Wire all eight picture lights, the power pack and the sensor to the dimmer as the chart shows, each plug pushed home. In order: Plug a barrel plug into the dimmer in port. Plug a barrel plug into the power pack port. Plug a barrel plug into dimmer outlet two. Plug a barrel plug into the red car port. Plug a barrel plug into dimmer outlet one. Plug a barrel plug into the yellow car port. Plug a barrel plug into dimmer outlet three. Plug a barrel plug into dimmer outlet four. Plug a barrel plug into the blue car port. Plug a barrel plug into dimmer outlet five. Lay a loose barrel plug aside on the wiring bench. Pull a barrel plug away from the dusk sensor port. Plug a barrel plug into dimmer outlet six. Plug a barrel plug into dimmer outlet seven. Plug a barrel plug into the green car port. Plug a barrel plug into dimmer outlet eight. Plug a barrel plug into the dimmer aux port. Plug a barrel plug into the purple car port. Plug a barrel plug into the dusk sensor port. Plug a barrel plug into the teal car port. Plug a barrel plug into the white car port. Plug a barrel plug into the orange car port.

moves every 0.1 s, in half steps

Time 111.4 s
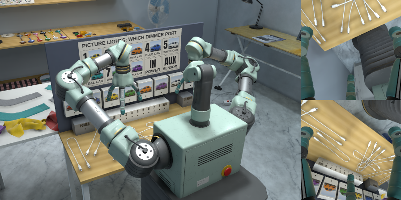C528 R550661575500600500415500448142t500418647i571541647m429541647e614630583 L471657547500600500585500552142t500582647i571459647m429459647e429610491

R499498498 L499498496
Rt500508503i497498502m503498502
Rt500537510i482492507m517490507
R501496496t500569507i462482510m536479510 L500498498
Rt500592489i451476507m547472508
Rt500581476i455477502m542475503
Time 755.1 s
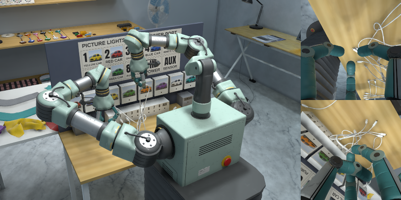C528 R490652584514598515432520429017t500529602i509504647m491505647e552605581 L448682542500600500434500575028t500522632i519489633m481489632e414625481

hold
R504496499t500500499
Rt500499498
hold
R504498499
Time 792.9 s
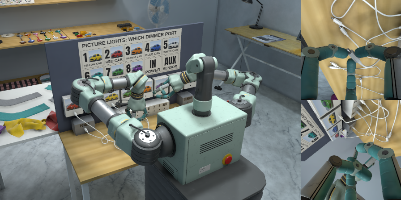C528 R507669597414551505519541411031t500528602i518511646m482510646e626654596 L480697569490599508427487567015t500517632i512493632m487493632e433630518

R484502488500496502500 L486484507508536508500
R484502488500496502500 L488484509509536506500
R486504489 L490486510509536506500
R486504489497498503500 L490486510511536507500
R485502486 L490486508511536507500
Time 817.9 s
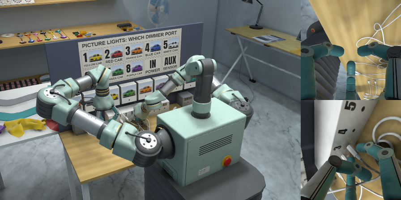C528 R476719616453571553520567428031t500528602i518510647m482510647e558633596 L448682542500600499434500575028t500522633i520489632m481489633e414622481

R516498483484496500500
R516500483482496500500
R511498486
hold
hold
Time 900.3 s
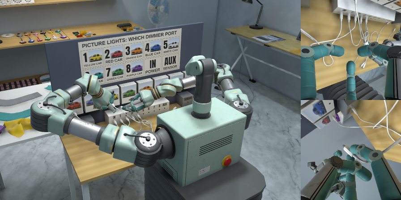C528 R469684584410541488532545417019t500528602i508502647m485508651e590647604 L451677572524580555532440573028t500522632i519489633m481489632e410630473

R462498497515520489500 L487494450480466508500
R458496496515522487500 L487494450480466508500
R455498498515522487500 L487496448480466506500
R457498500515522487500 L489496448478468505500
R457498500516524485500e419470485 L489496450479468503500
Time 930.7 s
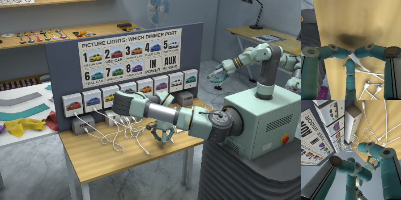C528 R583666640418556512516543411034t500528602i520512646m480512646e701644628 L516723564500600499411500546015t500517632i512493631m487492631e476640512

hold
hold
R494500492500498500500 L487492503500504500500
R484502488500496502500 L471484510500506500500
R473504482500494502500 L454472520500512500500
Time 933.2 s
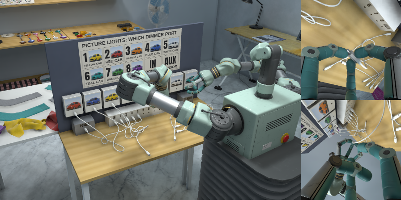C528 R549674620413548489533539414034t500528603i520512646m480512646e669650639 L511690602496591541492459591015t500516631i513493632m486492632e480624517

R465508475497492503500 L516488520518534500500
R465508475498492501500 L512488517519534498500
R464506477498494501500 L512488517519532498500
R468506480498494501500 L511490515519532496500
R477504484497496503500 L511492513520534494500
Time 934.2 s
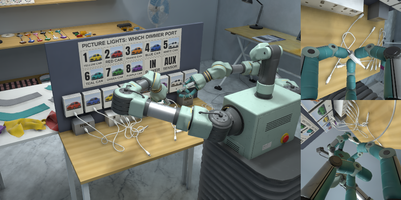C528 R538676614413545481537537415034t500528602i520512646m480512646e658653640 L517687610528576559532434568015t500516631i513493632m486492632e475636509

L505496503512522493500
L504496501507514496500
hold
L504498499
Lt500498500i499502499m501502499
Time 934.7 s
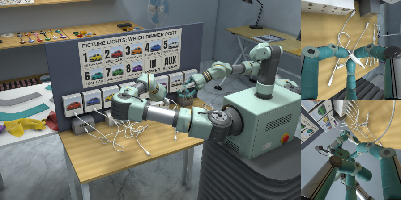C528 R538676613413545481537537415034t500528603i520512646m480512646e658653640 L518687610537571560537430561015t500516631i513493632m486492632e474640508

hold
hold
hold
L504498499
R501498496 L507496497
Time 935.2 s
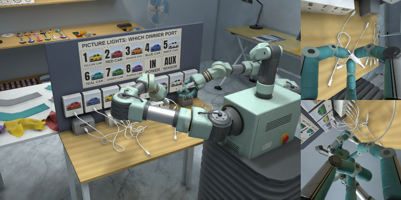C528 R538676614413545481537537415034t500528602i520512646m480512646e658653640 L518687610537571560537430561015t500516632i513493632m486493632e474640508

hold
hold
hold
R493502494502498500500
R483508492503496503500
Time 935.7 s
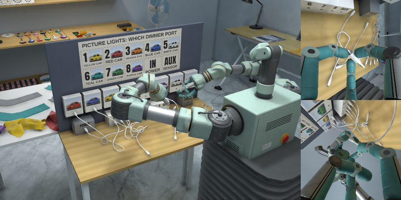C528 R537676613413545481538538416034t500529602i520512646m480512646e658653640 L518687610537571560537430561015t500516632i513493632m486493632e474640508

R472514489505494505500
R465516490504494507500
R461516489
R459516491501498504500
R459516491e456514496 L502498499
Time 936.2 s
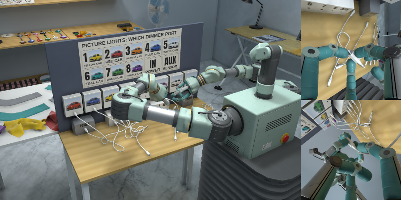C528 R529681611412542479539541418034t500528602i520512646m480512646e650658640 L518687610537571560537430561015t500516632i513493632m486493632e474640508

R459516492
R464514496
R472512498502500500500
R484506498
hold
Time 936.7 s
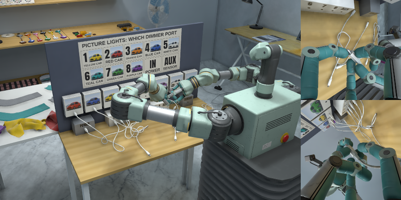C528 R522684611412542479539542418034t500528603i520512646m480512646e642660639 L518687610537571560537430561015t500516632i513493632m486493632e474640508

R502498499
hold
hold
hold
Ri496497501m505497501
hold
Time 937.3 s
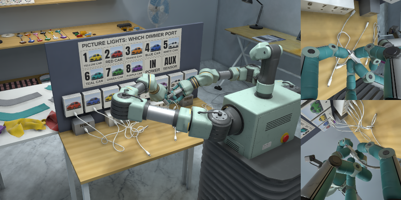C528 R522684611412542479539542418032t500528603i518511647m481511647e642660639 L518687610537571560537430561015t500516632i513493632m486493632e474640508

Ri496497501
Ri495497501m505497501
Ri495497501m505497501 Lt500498498i500501500
Ri495497500m505497500
Ri494496499m505497500 Lt500497498i499502500m502502499
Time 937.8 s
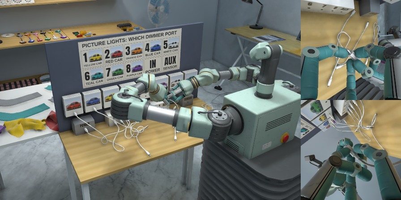C528 R522684611412542479539542418023t500529602i513507648m487508649e642660639 L518687610537571560537430561015t500516632i513493632m487493632e474640508

Ri493496497m506496498
Ri492496497m507496498
hold
Ri493498498
Ri494499498
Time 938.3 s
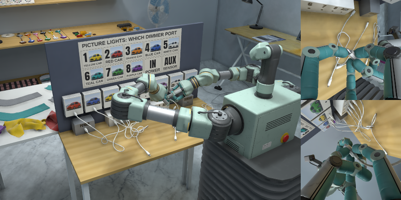C528 R522684610412542479539542418021t500528602i511505648m487506650e642660639 L518687610537571560537430561014t500516632i513494633m487493632e474640508

Li497502498m501502499
Li498502498
Lt500499500i499501500m500501500
Lt500501500i501500500m499500500
Lt500502500i502499500m498499500
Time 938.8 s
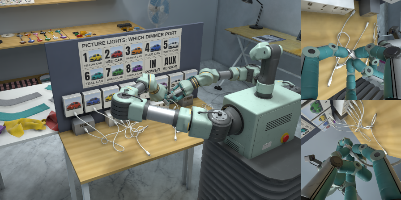C528 R522684611412542479539542418021t500528602i511505649m487506650e642660639 L518687610537571560537430561015t500517632i514493633m487493632e474640508

Lt500504500i503498500m497498500
Lt500504500i504497500m496497500
Lt500505500i505497500m496497500
Lt500502500m496498501
Li502498500
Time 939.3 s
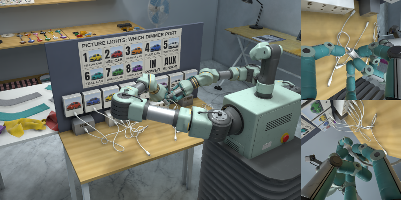C528 R522684611412542479539542418021t500528603i511505649m487505649e642660639 L518687610537571560537430561027t500522632i519490633m482490632e474640508

hold
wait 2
L495496503
L488496507
L479496512
L471496512
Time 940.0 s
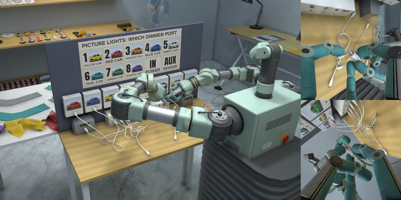C528 R522684611412542479539542418021t500528602i511505649m487505649e642660639 L516687611537571560537430561028t500522632i519489633m481489633e474640508

L468488507
L469480501
L473474492
L476470486
L482470481
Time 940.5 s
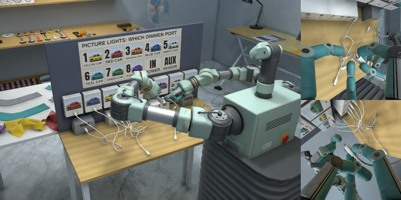C528 R522684611412542479539542418021t500528602i511505649m487505649e642660639 L509683611537571560537430561028t500522632i519489633m481489633e474640506

L485468478
L490474479
L496478483
L500486490
hold
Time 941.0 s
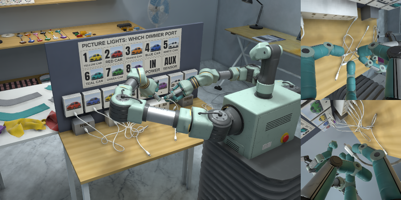C528 R522684611412542479539542418021t500528602i511505649m487505649e642660639 L506678607537571560537430561028t500522632i519489633m481489633e474638502

hold
L502496499
hold
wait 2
L501496488495494503500e502484499
L497496477490486506500
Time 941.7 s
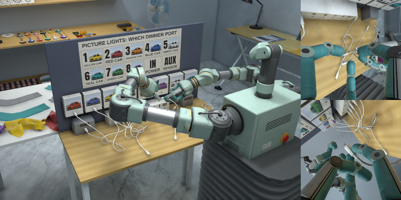C528 R522684611412542479539542418021t500528602i511505649m487505649e642660639 L506678607536572560537430562028t500522632i519489633m481489633e474638502

L491494461486476509500
L488494452481470510500
L486492445477466509500
R500498498 L486492445477466509500
R491498494502504499500 L484494447475466509500
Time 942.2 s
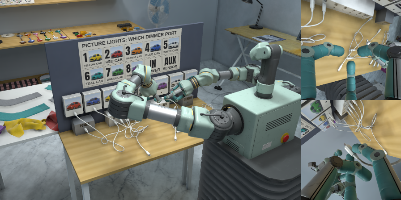C528 R522684611412542479539542418021t500528603i511505649m487505649e642660639 L502677596518582555525442578028t500522632i519489633m481489633e475630495

R478498489507508496500 L484494447476466507500
R463498481514514493500 L484494447474466506500
R455500481516518491500 L484494445474466504500
R451502480519520490500e424482482 L486494445475466502500
R452506485517522488500 L484496447475466500500e511472496
